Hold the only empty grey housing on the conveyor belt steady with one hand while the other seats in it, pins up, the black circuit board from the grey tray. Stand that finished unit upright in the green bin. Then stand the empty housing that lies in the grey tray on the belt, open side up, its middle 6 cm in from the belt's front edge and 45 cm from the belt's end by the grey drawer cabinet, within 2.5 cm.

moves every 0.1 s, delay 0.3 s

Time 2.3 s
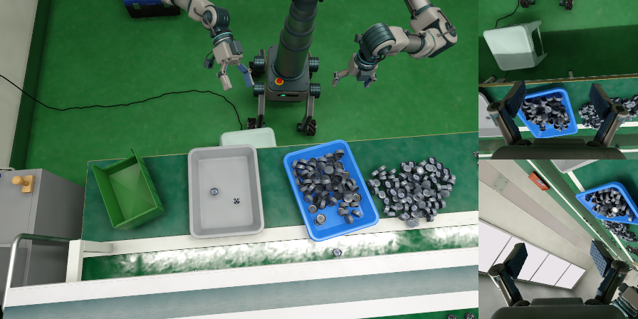C571 R501685374537523410552575541096e430682486 L595714393500600500600500497096e661692424

R509483545459480543500
R510498550463480544500
R509513552467479544500e499492530
R505527553471478544500e501494528
R498537552475477544500e502496527
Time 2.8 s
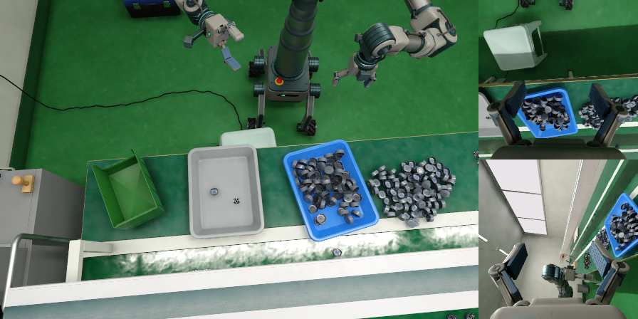C571 R502668392566493425479594472096e427676505 L595714393500600500600500497096e661692424

R491544551480477542500e503496526
R484549549485477540500e503496525
R477549547489478538500e504497523
R472546545493479535500e505496519
R468542543497480532500e505496516
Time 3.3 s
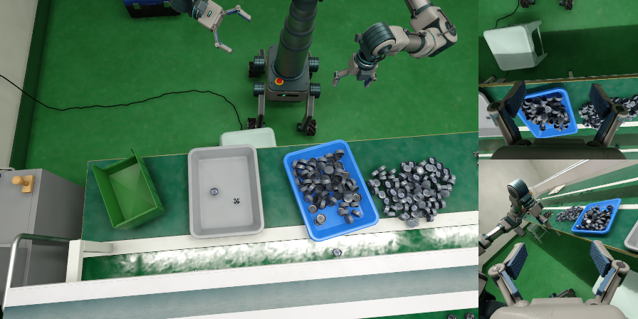C571 R501687419585526454447534422096e429673522 L595714393500600500600500497096e661692424

R466537540499482529500e505498516
R467530536501484525500e504499514
R469526534503486522500e504498510
R471520530504488518500e503499509
R475514526504490515500e503499507
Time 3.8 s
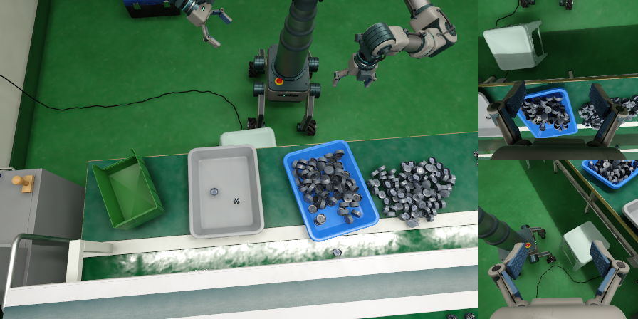C571 R484710442569569478470499405096e432672534 L595714393500600500600500497096e661692424

R480510521504492512500e501501505
R486507516503495509500
R492503509502497506500
R498501505
hold
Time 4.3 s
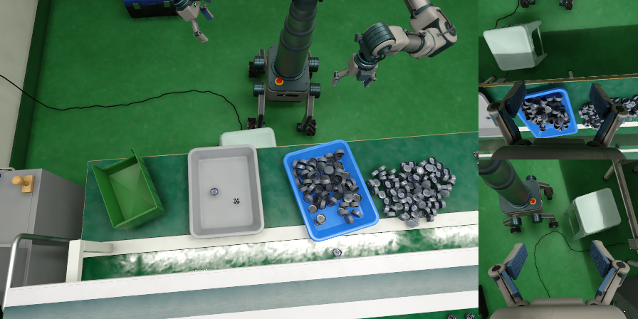C571 R470720455550586493488499401096e434671539 L595714393500600500600500497096e661692424

R501498501
hold
hold
hold
R501498501
R502497502
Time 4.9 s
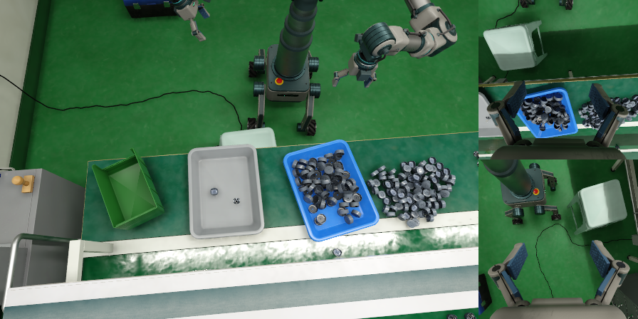C571 R469720457547588495490500400096e435671539 L595714393500600500600500497096e661692424

hold
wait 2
B501504503
B504515509
B508530517
B512543525
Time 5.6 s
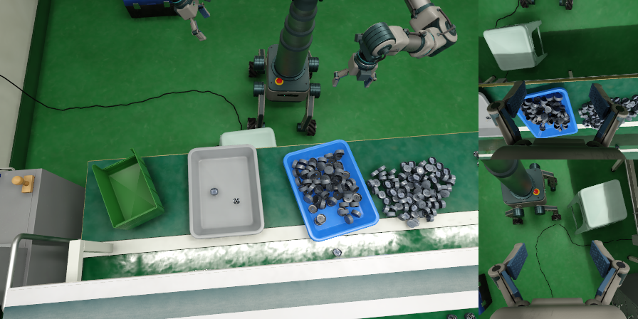C571 R469720457547588496491500400096e435671539 L595714393500600500600500498096e662692424

B514551531
B514555533
B514554533
B513548530
B511537524
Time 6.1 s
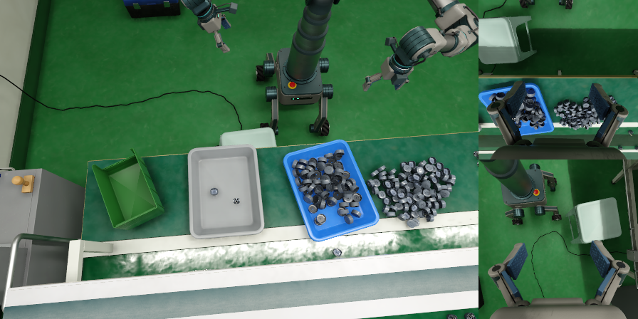C571 R499720441547588500500500400096e456671519 L631715389500600500600500507096e696693428

B507524516
B504511508
B505501502
B512498500
B521499500
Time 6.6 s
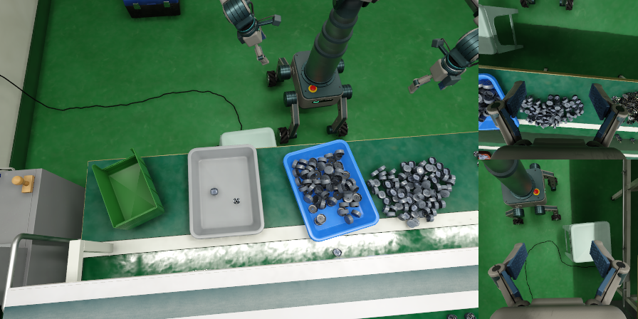C571 R524719431546589504508500400096e474671506 L660715389499600500599501515096e717692431

B531499500
B540499500
B548498500
B554497500
B560496500
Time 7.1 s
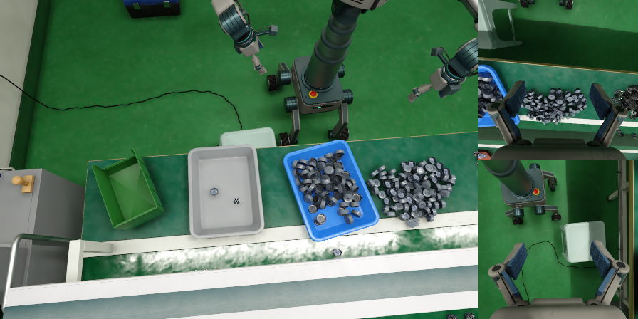C571 R522720417547588504508500400096e475671492 L658714376500600500599500515096e718692418

B564495500
B567494500
B568494501
B568495501
B567496500
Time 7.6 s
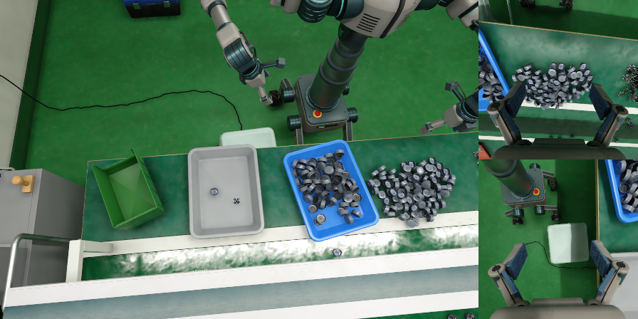C571 R526720384547588504508500400096e478671459 L662714343500600500599500515096e721692385

B564496500
B560496500
B555496500
B549497500
B541497501
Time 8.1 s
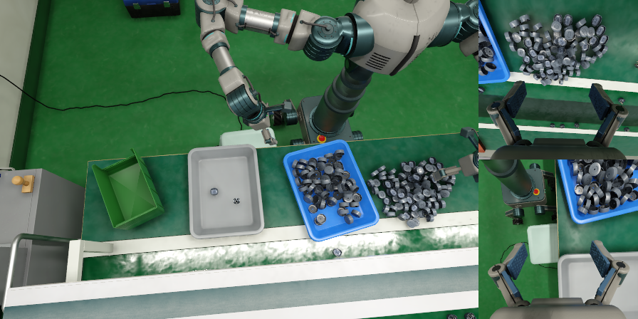C571 R529720348547588504508500400096e481671423 L665715307500600500599500515096e724692350

B533498501
B523498500
B514499500
hold
hold
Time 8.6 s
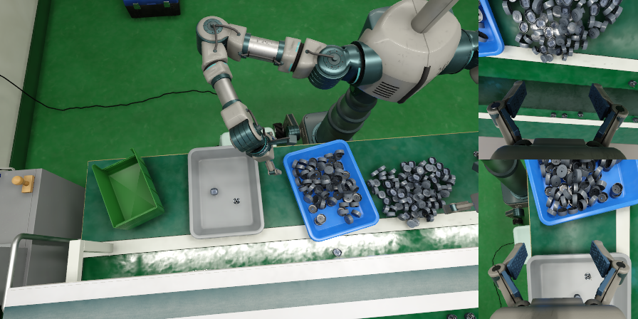C571 R531720327547588504508500400096e482671403 L666715286500600500599500515096e726692329

hold
hold
hold
hold
hold
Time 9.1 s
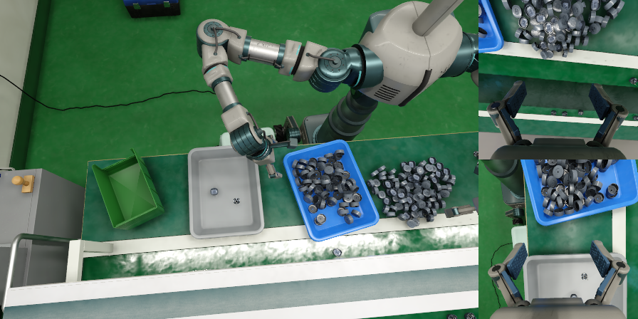C571 R531720326547588504508500400096e482671401 L667714286500600500599500515096e726692328

R498499499500500500460 L495501500498504500460e498496498
R494501496500500500460 L489504498496508500460e498490497
R491502493500500500460 L482506496494512499460e497487496
R489502491500500500460 L478507495493515500460e495487495
R486503490500500500460 L476508495492516501467e494486495
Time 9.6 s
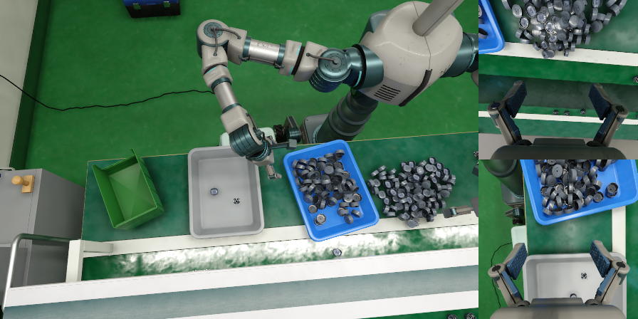C571 R530721325547588504508500400089e482671400 L664716285500600497600500509088e726690327

R484504489499500501464 L476508496491516501500e493491495
R484504488 L476509497491517502500e493501496
R484504487 L476511498492517503500
R484504488 L476511497492517503500
R484505488 L475509496492517503500
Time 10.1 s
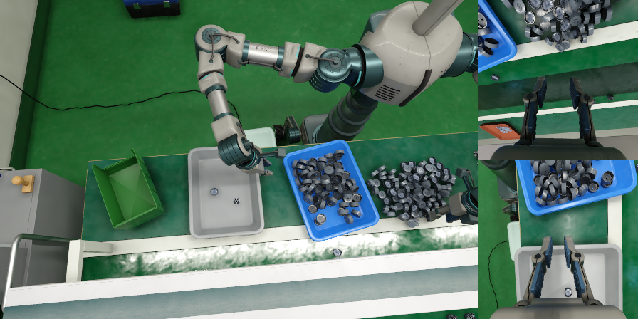C571 R521723319547588504508500400018e481672396 L651721282497599483598499480038e723685325

R483504488 L475507496492516504500
R483503487 L474507496493516504500
R484503487 L475507496493517504500e491516498
R485504487 L475507495493517505500e490516498
R486504489 L474508496493517506500e491514499
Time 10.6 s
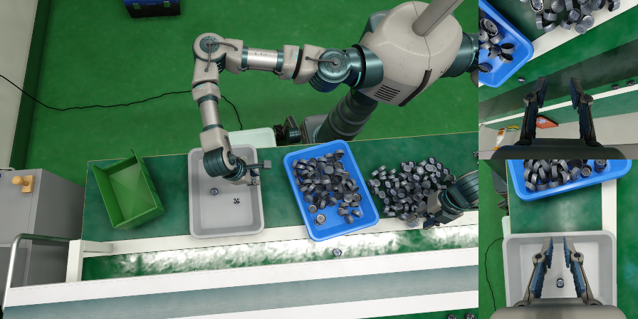C571 R512726312547588504508500400018e480672389 L636727279485595473587500450038e718690323

R486505490 L473508496493517506500e491512499
R486506491 L474508496494516507500e491512499
R487508490 L475509497494516507500
R488510490 L475509497495516507500
R490511492 L475509496495517507500
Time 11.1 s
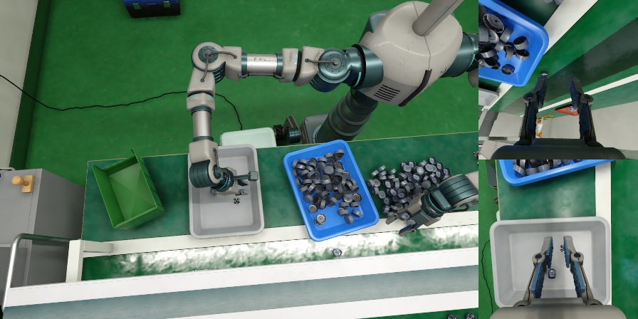C571 R503730305547588504508500400018e480674383 L622732276466589469567500425038e714698322

R492513495 L474511495495517508500
R495514497 L476514494496516508500
R497514498 L480520490497515508500
R499514499 L485525485498513507500
R500513500 L493529482498508504500
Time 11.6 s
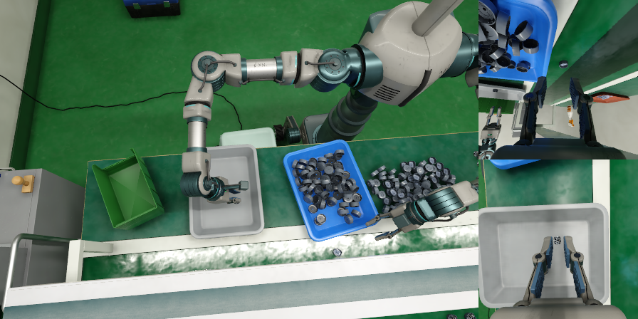C571 R498738301547588504508500400018e480675377 L607739273446581476540500408038e708705322

R501513500 L499530481499503502500
R502512502 L498528482
R501511503 L493523484
R500509502 L484513487
R501507502 L477503491
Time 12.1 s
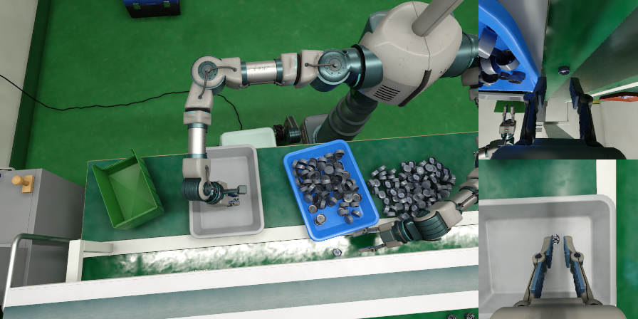C571 R497746300547588504508500400018e480676375 L602754264438576483527500404038e699714323

R501506502 L477499495
R501504502 L482498497
L491498499
hold
R501498501 L501498501
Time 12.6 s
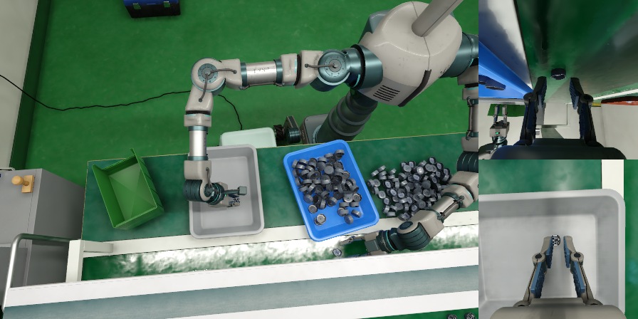C571 R497751300547588504508500400018e480676374 L592759259438577483527500404038e686714321

hold
R501500501
R500507501 L500502501
R499513501 L499506501499499500500e494500499
R499514501 L498507501
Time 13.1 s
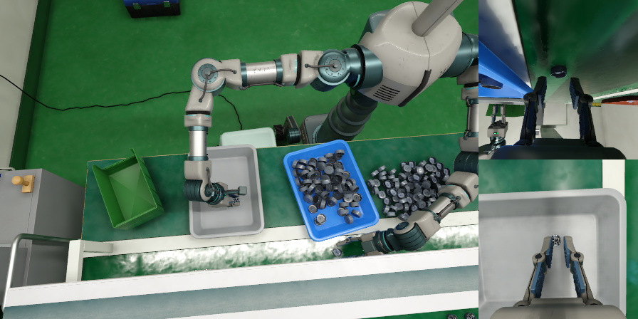C571 R497751300547588504508500400018e480676374 L591758258438576482528500404038e685714321

R500512501500501500500 L498505500500499500500
R500509501 L499504501
R500506502500500500500 L500503501
R501502501
hold
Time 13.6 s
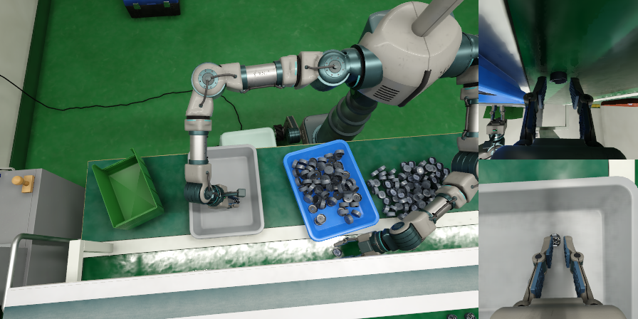C571 R497759300547588504507500400018e480677372 L590762258438577481529500404038e683715322

hold
R500498501
hold
hold
hold
L502497502
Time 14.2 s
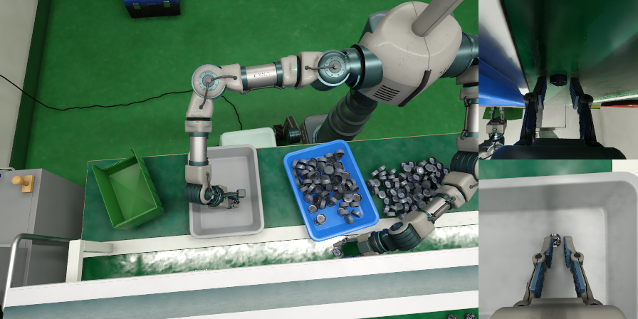C571 R496760300547588504508500400018e480678371 L589763258438577481529500404038e683715322

hold
hold
hold
R501498501500500500482 L501498502500500500485
hold
L501498501
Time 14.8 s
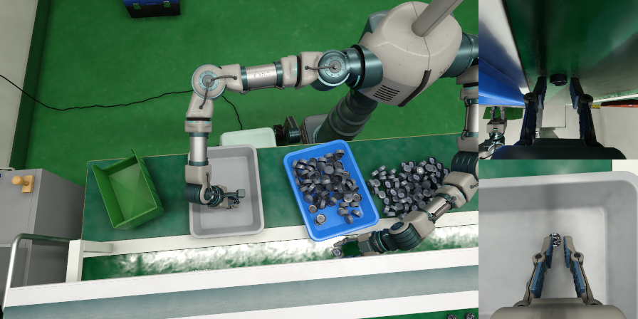C571 R496760300547588504508500400018e480678371 L590763258438577481529500404038e684715322

hold
R501497501
R501493502 L501498501500500500494
R501488502
R502483501
